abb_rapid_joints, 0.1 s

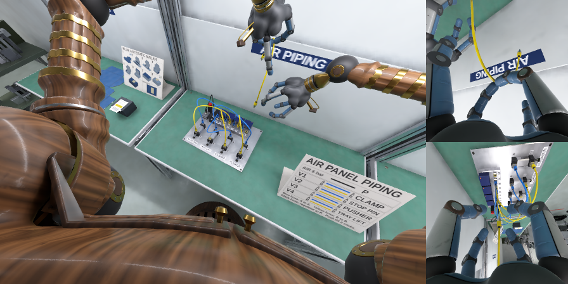R joints 55 97 -101 111 107 -47 -66, 681 -130 344, 15 52 -84, -44 80 42, 69, tips 0 -44 179, 44 0 179, 0 45 179, -44 0 179. L joints 32 106 -82 103 84 -62 -14, 775 -59 572, 49 -40 -77, 13 91 -39, 0, tips 0 8 163, 116 0 177, -1 -9 163, -115 0 177. Torso joints 444. Base. Camera 103 16 872, 49 13 -86, 25 -97 0
T_ROB_R: MoveAbsJ [55.3,97.5,-100.7,111.3,107.0,-46.7,-65.7], vmax, fine, tool0;
T_ROB_R: g_MoveTo 69.3;
T_ROB_R: Set_thumb [0.0,-44.4,178.7];
T_ROB_R: Set_index [44.3,-0.3,178.9];
T_ROB_R: Set_middle [0.1,44.5,178.7];
T_ROB_R: Set_ring [-44.4,-0.1,178.6];
T_ROB_L: MoveAbsJ [32.2,106.1,-81.9,102.5,83.9,-61.6,-13.6], vmax, fine, tool0;
T_ROB_L: g_MoveTo 0.0;
T_ROB_L: Set_thumb [0.0,7.8,163.3];
T_ROB_L: Set_index [115.9,0.1,176.8];
T_ROB_L: Set_middle [-0.7,-9.3,163.3];
T_ROB_L: Set_ring [-115.1,0.1,177.3];
Set_torso [444.3];
Set_base [0.0,0.0,0.0];

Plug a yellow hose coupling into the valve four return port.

T_ROB_R: g_MoveTo 69.4;
T_ROB_R: Set_index [44.4,-0.3,178.9];
T_ROB_R: Set_middle [0.1,44.6,178.7];
T_ROB_R: Set_ring [-45.2,-0.1,178.6];
T_ROB_L: g_MoveTo 0.4;
T_ROB_L: Set_thumb [0.0,-10.1,146.6];
T_ROB_L: Set_index [115.6,0.1,176.9];
T_ROB_L: Set_middle [0.0,17.6,137.6];
T_ROB_L: Set_ring [-115.4,0.1,177.5];
Set_base [0.1,-0.1,0.0];
